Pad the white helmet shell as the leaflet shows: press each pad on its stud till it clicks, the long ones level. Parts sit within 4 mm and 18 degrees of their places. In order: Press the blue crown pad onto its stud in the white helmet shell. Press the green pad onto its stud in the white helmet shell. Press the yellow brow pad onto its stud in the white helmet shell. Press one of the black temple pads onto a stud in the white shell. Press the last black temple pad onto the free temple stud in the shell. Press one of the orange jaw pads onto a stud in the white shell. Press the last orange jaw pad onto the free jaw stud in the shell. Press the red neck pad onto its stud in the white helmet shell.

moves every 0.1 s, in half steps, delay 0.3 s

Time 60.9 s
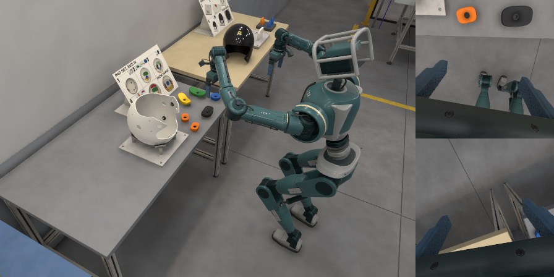C542 R608730652501600502435502424110e667705677 L512724584500600499566501576110e535700521

hold
R500496500 L500496500
R500488500e500488500 L500488500e500488500
R500476500e500474500 L500476500e500474500
R500464500e500464500 L500464500e500464500
R500454500e498458500 L500454500e500458502
R500446500e498452498 L500446500e501452504
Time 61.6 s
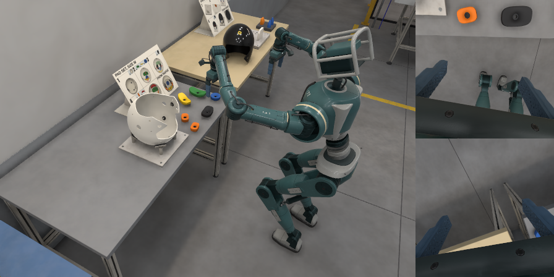C542 R608728652501600502435502424110e667704677 L512723584500600499566501576110e535699521

R500452500e498454500 L500452500e500454502
R500456500e500456500 L500456500e500456500
R500458500e500456500 L500458500e500456500
R500460500e500458500 L500460500e500458500
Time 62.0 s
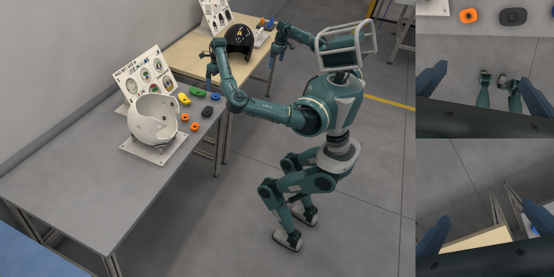C542 R608718652501600502435502424110e667695677 L512712584500600499566500576110e535690521

R500460500e500460500 L500460500e500460500
R500458500e500458500 L500458500e500458500
R500460500e500460500 L500460500e500460500
R500460500e500462500 L500462500e500462500
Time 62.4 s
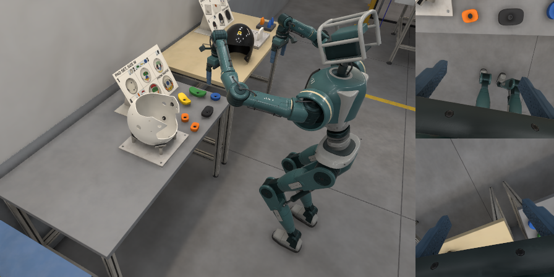C542 R608709652501600502435502424110e667686677 L512704584500600499566501576110e535681521

R500460500e500462500 L500462500e500462500
R500462500e500462500 L500462500e500462500
R500464500e500462500 L500462500e500462500
R500464500e500462500 L500464500e500462500
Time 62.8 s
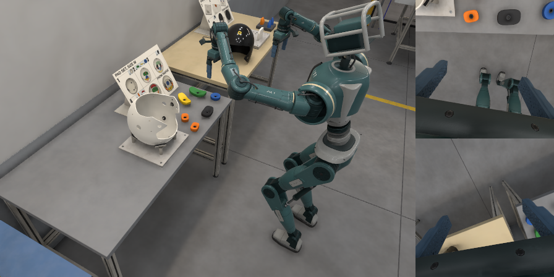C542 R608700652501600502435502424110e667677677 L512695584500600499566501576110e535672521

R500464500e500464500 L500464500e500464500
R500466500e500466500 L500466500e500466500
R500470500e502468500 L500470500e500468498
R500480500e502474502 L500480500e497474496
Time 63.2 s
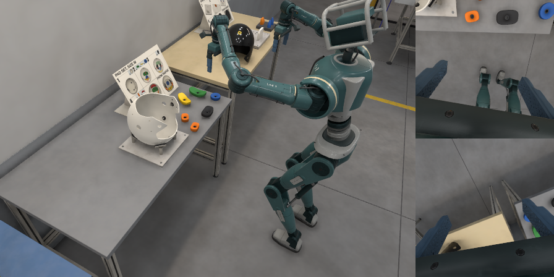C542 R608692652501600502435502424110e667669677 L512687584500600499566501576110e535664521

Re502488502
hold
hold
hold
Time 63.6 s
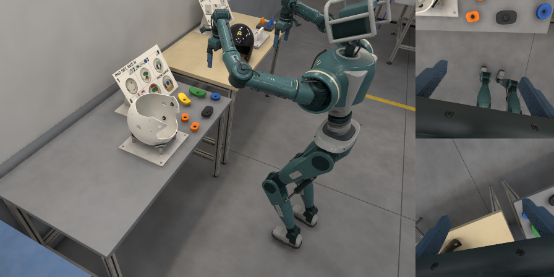C542 R608687652501600502435502424110e667663677 L513682584500600499566501575110e535657521

hold
R512498512e521488503
R525502528e541484506
R540520546e568484507
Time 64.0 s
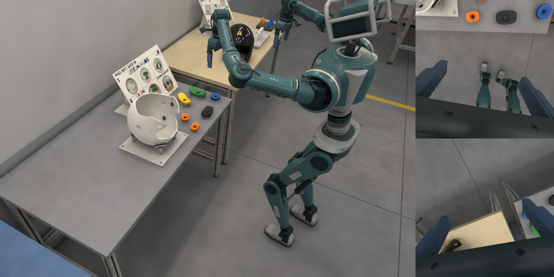C542 R608687652501600502435502424110e667662677 L512682584500600499566501576110e535657521

R550542557e582486505
R554554562e585502503
R556560562
R554562562
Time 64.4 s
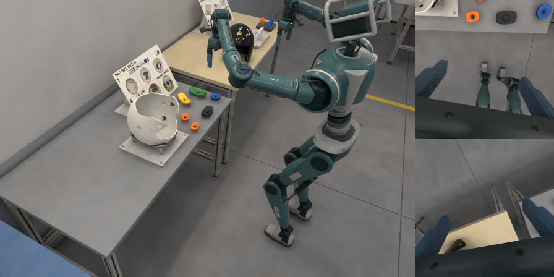C542 R614690659501600502435502424110e675660678 L512682584500600499566501576110e535657521

R550560561
R543552552
R535542539
R520522521
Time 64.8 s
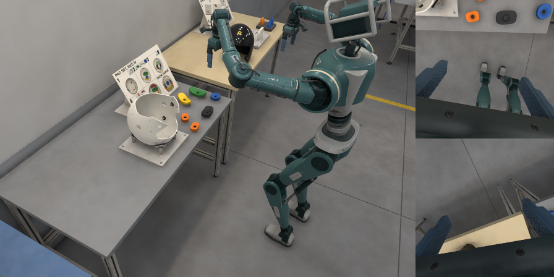C542 R626703672501600502435502424110e692663678 L512682584500600499566501576110e535657521

hold
R498500500
hold
R500500500
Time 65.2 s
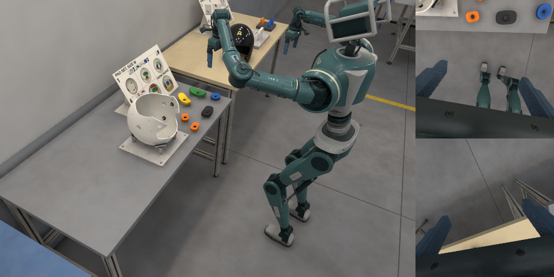C542 R632710679501600502435502424110e701667677 L513682584500600499566501576110e535657521

hold
B503500501
B510501504
B521502508
B533504512
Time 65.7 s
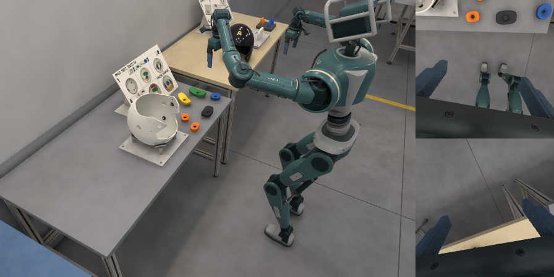C542 R632710679501600502435502424110e701667677 L512682584500600499566501576110e535657521

B544505516
B552506519
B558506522
B564507524
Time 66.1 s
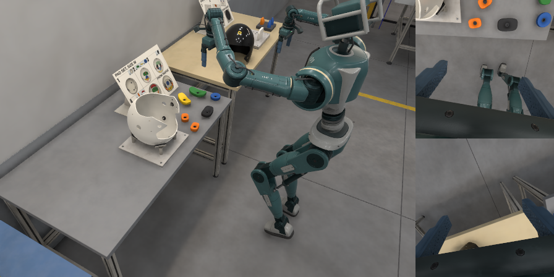C542 R620710684501600502437502422110e691667682 L503682586500600499564501577110e529657522

B567508525
B568508526
B567508525
B563508524
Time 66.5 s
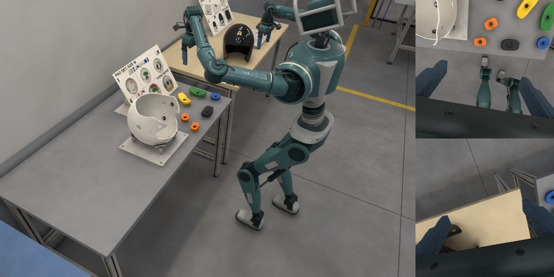C542 R589710695501600502442502418110e662667697 L479682589500600499558501581110e510657527

B559507522
B552506520
B543505516
B533504512
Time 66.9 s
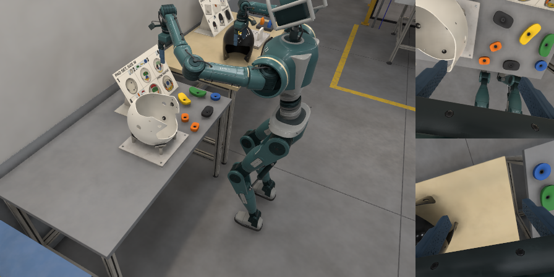C542 R554710704501600502449502414110e627667711 L452682590500600499552501585110e488657531

B522502508
B511501504
hold
hold
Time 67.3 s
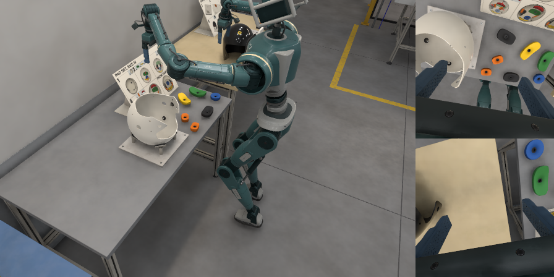C542 R534710708501600502452502412110e602667720 L437682590501600499549500587110e472657533

hold
hold
hold
hold
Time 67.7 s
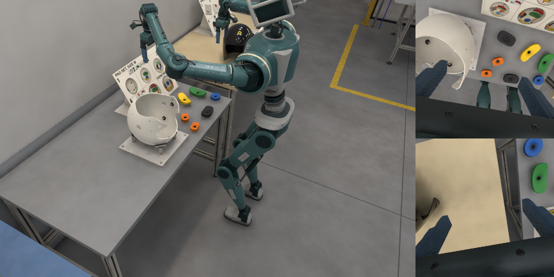C542 R531710708501600502453502412110e599667721 L435682590500600499548501588110e470657533

L523522517500500500476e501496494
L546546537e504488487
L562560549e503486493
L569564552e499500506
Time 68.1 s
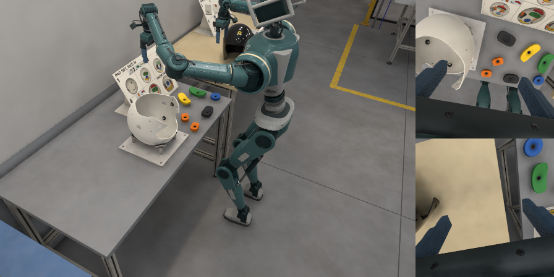C542 R531710708500600502453502412110e599667721 L435682591500600499548501588110e470657533

L571566553e496520513
L569570552e494528523
L565568552e495526529
L567568554
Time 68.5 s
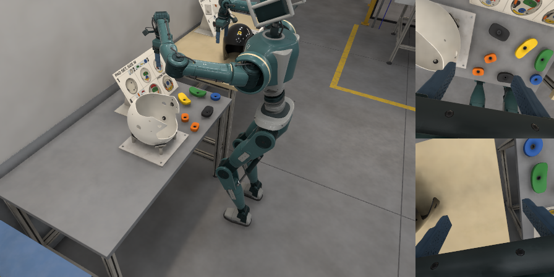C542 R531710708500600502453502412110e599667721 L446693599500600499548501588086e470656532

L567570554
L567572554
L567574554
L567572552
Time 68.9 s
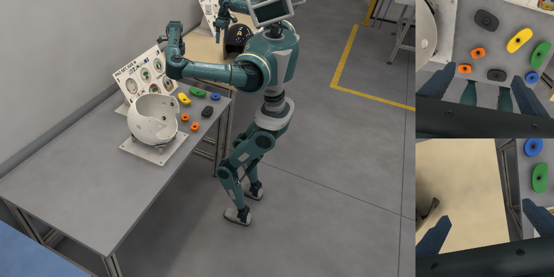C542 R531710708501600502453502412110e599667721 L461708611500600499548501588086e469661539

L567570554
L568570556
L568568558
L570566556502502500500
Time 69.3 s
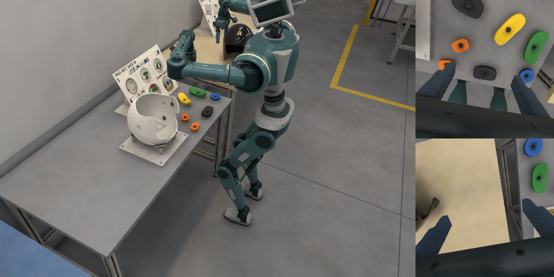C542 R531710708501600502453502412110e599667721 L477725623500600499548501588086e469669549

L569570554
L567572550
L567574550
L565574550
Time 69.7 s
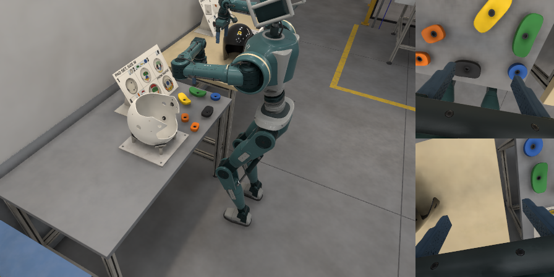C542 R531710708501600502453502412110e599667721 L492740635501600499549500587086e473677563

L560576549
L554578544
L551578540
L549572539e550534547
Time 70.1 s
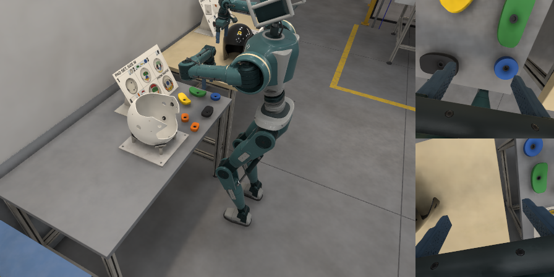C542 R531710708501600502453502412110e599667721 L506756646501600499549501587086e480687577

L537562527
L521548515
L507528505
hold
